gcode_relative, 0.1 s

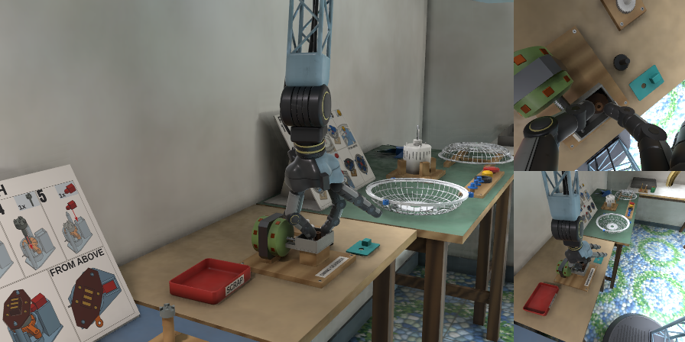R 509 -229 84, 3 -24 -97, -62 -76 17, 13, tips 0 -19 176, 30 125 157, 0 17 177, -30 125 157. Camera -22 808 480, 54 -81 -23, -84 -55 -2

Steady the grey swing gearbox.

G91 G1 X0.6 Y0.8 Z-1.4 A0.0 B0.0 C0.0 S19.0
M100 (thumb) 0.0 -1.1 0.2
